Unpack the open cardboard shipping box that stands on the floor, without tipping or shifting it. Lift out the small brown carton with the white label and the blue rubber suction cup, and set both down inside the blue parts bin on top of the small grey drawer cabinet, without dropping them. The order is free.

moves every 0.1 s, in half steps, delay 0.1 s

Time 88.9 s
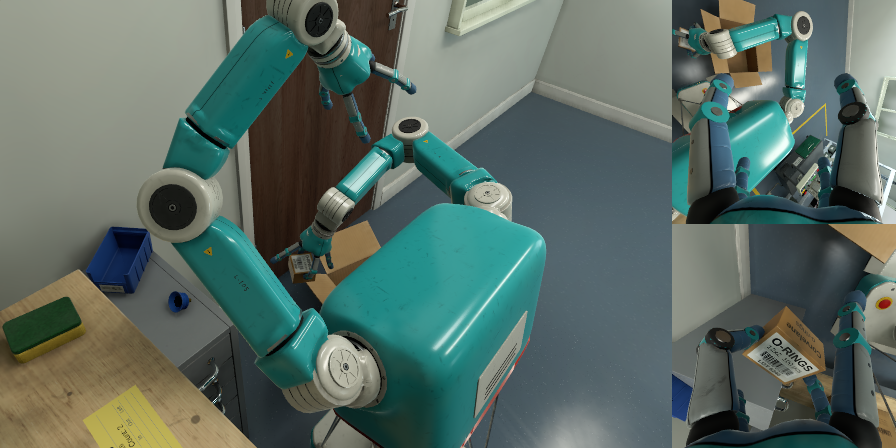C541 R493724463467594496532507405061t500464623i581500620m500538623r415500617e557657516 L520587430549574546503446584126t500573623i573500623m500427623r427500623e458601373

R444436431499464504500
R446438432499464504500
R443438432497464503500
R439442431497466503500
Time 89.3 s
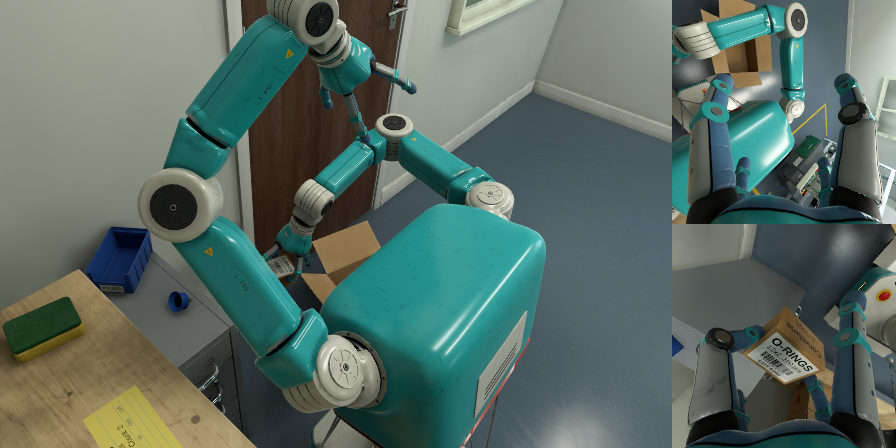C541 R480711447467593486556507418061t500464623i581500620m500538623r415500617e544651507 L520587430549574546503446584126t500573623i573500623m500427623r427500623e458601373

R433452431499470504500
R424464431500478503500
R417480433499486501500e438498419
R413494435e440500408
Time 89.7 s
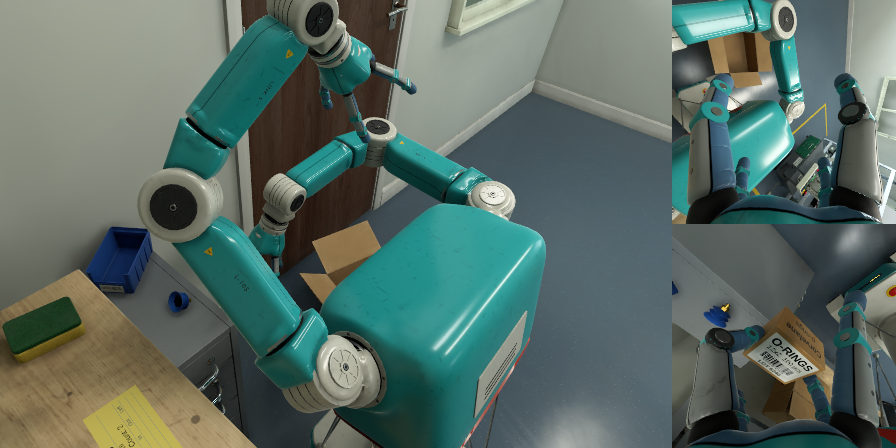C541 R467703434469593479571507430061t500464623i581500620m500538623r415500617e534650496 L520587430549574546503446584126t500573623i573500623m500427623r427500623e458601373

R421512444500498503500
R436536458
R458552475
R480554490
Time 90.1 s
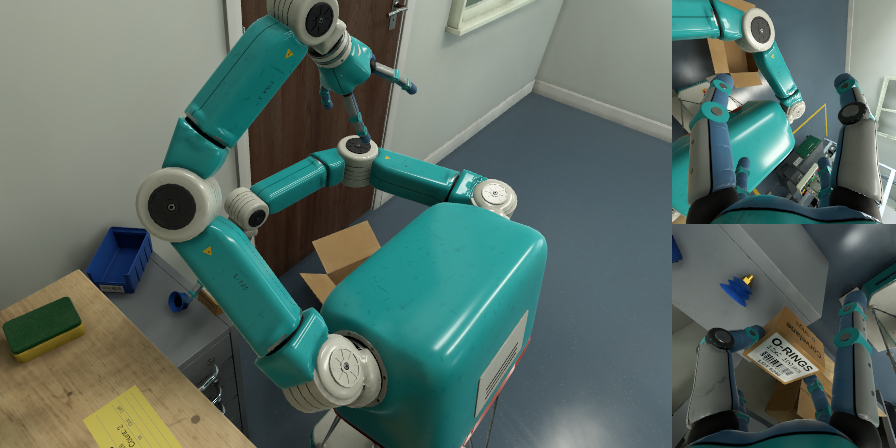C541 R448708421470593477573507432061t500464623i582500620m500538623r415500617e522655475 L520587430549574546503446584126t500573623i573500623m500427623r427500623e457600373

R494546497
R499534501
R500526500
R501522499
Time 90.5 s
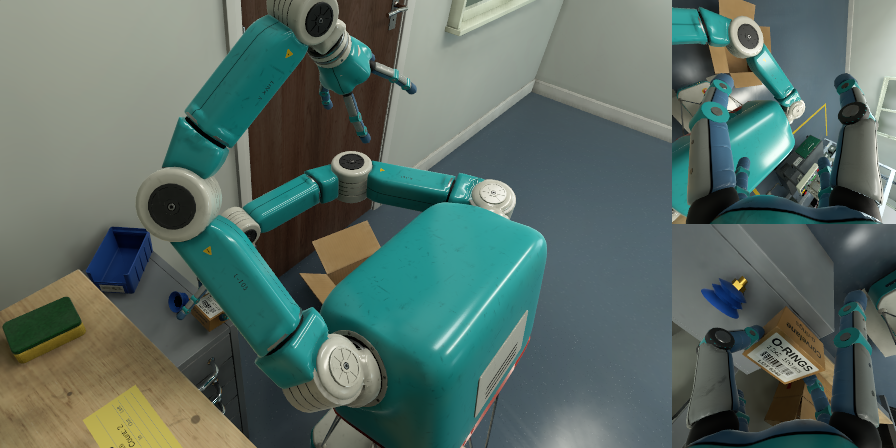C541 R447717420470593477573507432061t500464623i582500620m500538623r415500617e522660474 L520587430549574546503446584126t500573623i573500623m500427623r427500623e457600373

R501516499
hold
hold
hold
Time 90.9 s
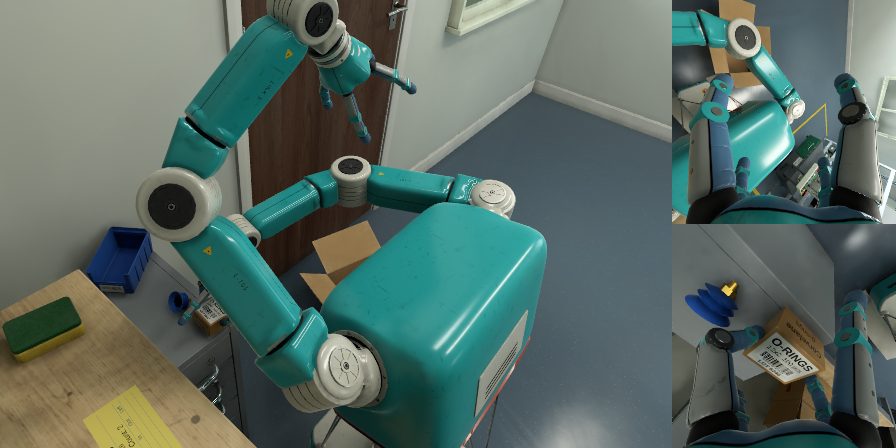C541 R446721420469592477573508432061t500464623i582500620m500538623r415500617e522662473 L520587430549574546503446584126t500573623i573500623m500427623r427500623e457600373

Li501500499r499500499
Li507500497r493500497
Li514500493r486500493
Li516500491r484500491
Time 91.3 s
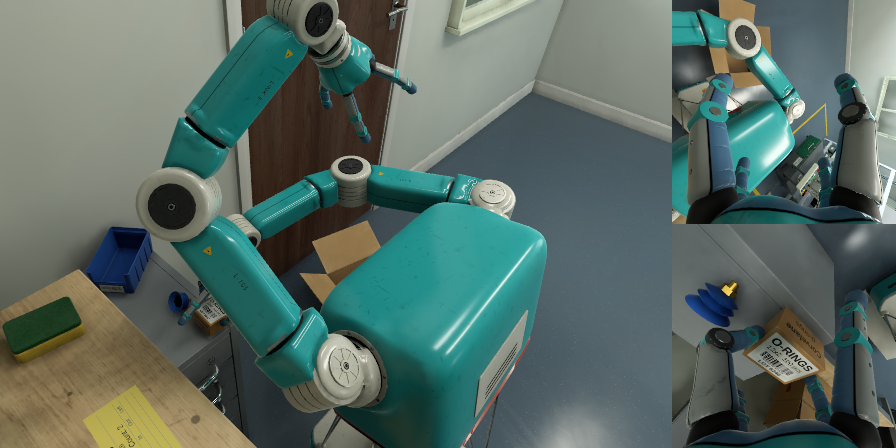C541 R447720420469592477573508432061t500464623i582500619m500538623r415500617e522662473 L520587430549574546503446584126t500573623i574500622m500427623r426500622e457600373

Li516500489r484500489
hold
Li507500494r493500494
hold
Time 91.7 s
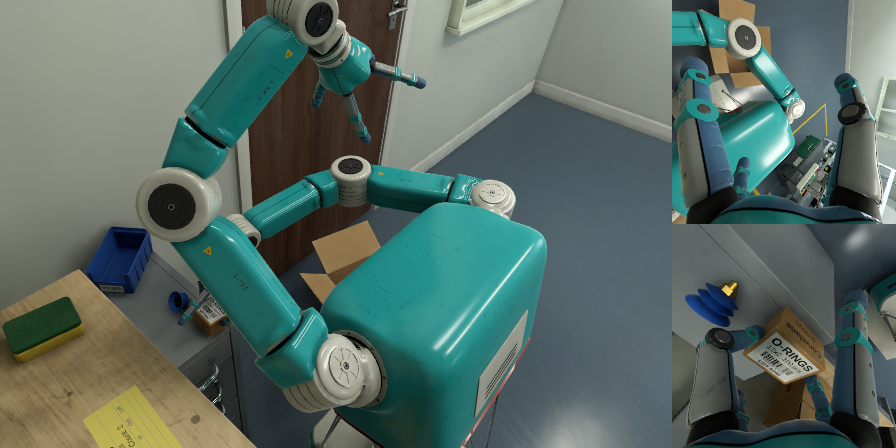C541 R447720420469592477573508432061t500464623i582500619m500538623r415500617e522662473 L520587430549574546503446584126t500573623i594500611m500427623r406500611e457600373

hold
Rt500511498i501500499m500484497 Lt500492500m500509500
Rt500501500i501500500m500499500 Lt500488500m500512500
Rt500498500m500501500 Lt500489500m500511500
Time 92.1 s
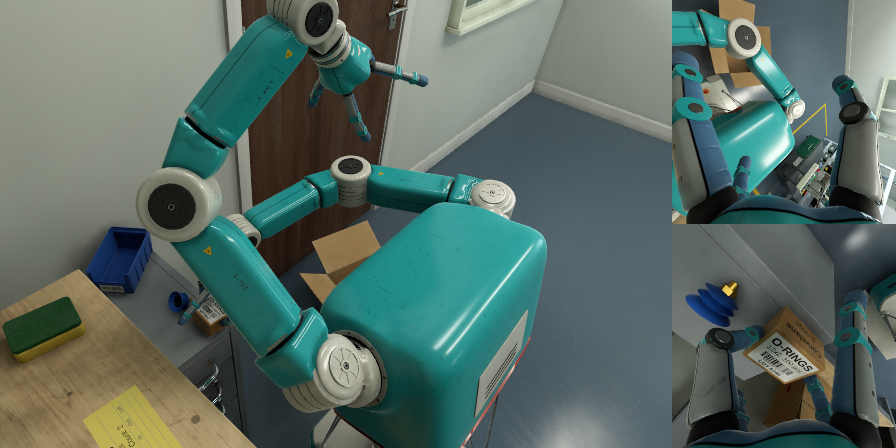C541 R447720420469592477573508432062t500463623i581500620m500539623r415500617e522662473 L520587430549574546503446584122t500568624i596500608m500433624r404500609e457600373

Rt500498500i501500499m500502500 Lt500491499m500510499
Rt500497500m500503500 Lt500494500m500511500
Rt500494500i504500497m500505500r497500498 Lt500495500m500511500
Rt500494500i509500494m500505500r494500496 Lt500495500m500512500
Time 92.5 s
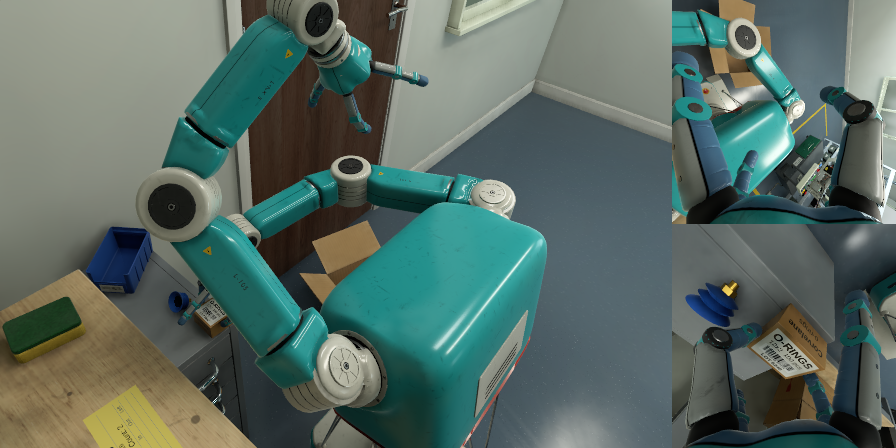C541 R447720420469592477573508432071t500458623i582500619m500543623r414500617e522662473 L520587430549574546503446584094t500556623i596500608m500448623r404500608e457600373

Rt500496500i511500492m500503500 Lt500493500m500512500
Ri509500493r496500497 Lt500492500m500512500
Ri506500495r497500497 Lt500492500m500505500
Ri504500496r497500497 Lt500492500m500505500
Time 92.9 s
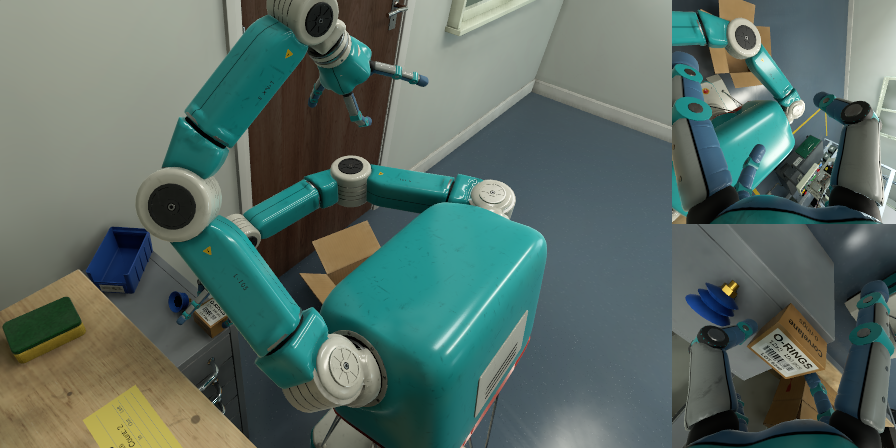C541 R447720420469592477573508432077t500455623i593500612m500545623r410500614e522662473 L520587430549574546503446584075t500548623i596500608m500460623r404500608e457600373

Rr497500497 Lt500493500
Lt500499500m500504500
Lt500491498i498500502m500515496r502500502
Lt500498500i501500500m500502500r499500500
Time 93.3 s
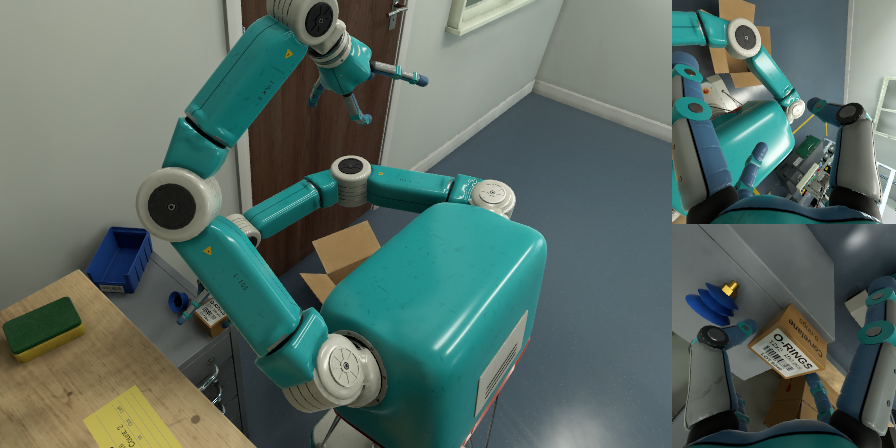C541 R447720420469592477573508432077t500455623i595500609m500545623r411500614e522662473 L520587430549574546503446584060t500540623i596500609m500466623r404500609e457600373

Lt500491499i498500502m500508498r502500502
R501486499 Lt500500501i501500500m500493502r499500500
R501468499 Lm500494501
R503448500 Lm500493501
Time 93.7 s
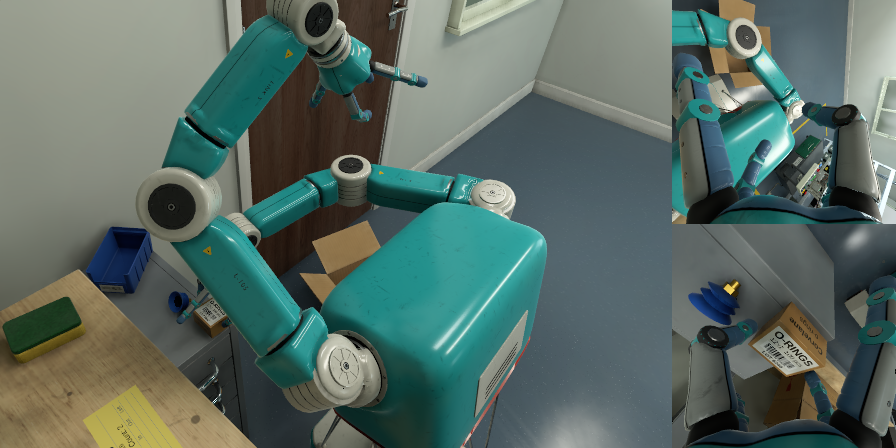C541 R447719420469592478573508432077t500455623i596500608m500545623r411500614e522662473 L520587430549574546503446584054t500535623i595500610m500468623r405500610e457600373

R501434501e499460504 Lt500501500
R511430512501502499500e504452514
R527434533501506496500
R541450556501510496500
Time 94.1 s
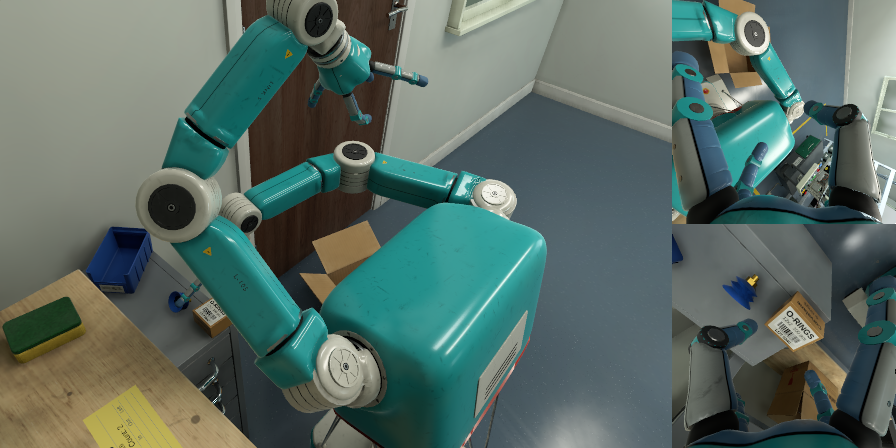C541 R448705422470593478572507431077t500455623i596500608m500545623r411500614e522653475 L520587430549574546503446584060t500537623i596500608m500463623r404500608e457600373

R553474572503512494500
R561490582503514494500
R562496586504516496500e552488577
R562496586505514494500e557484571
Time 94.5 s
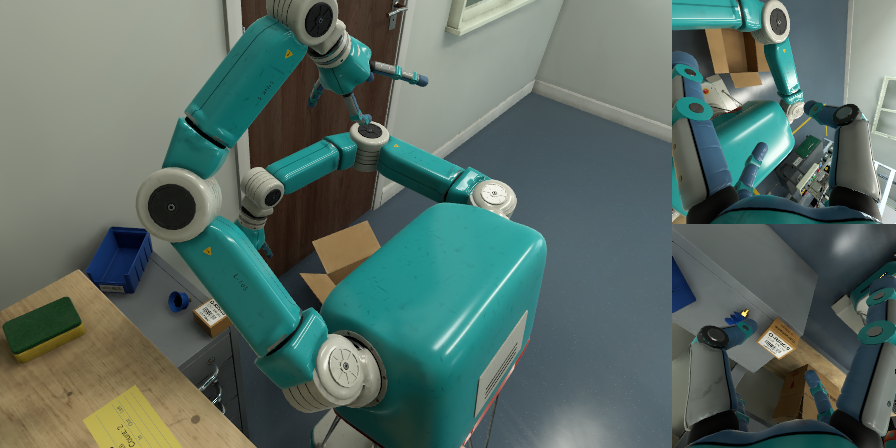C541 R460700439471594483565506424077t500455623i596500608m500545623r411500614e531649491 L520587430549574546503446584060t500537623i596500608m500463623r404500608e457600373

R564498585504514493500e560488565
R565498586504516493500e567490563
R564498588504516493500e565496556
R561496585503514494500e568492550
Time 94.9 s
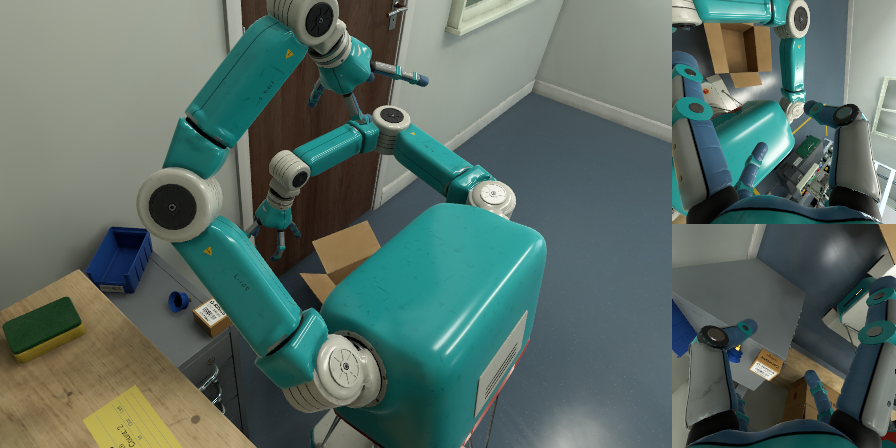C541 R474700458473596489556506417077t500455623i596500608m500545623r411500614e544646506 L520587430549574546503446584060t500537623i596500608m500463623r404500608e457600373

R559498583503514494500
R561494582504514493500
R563494582504514493500
R562494583503514494500
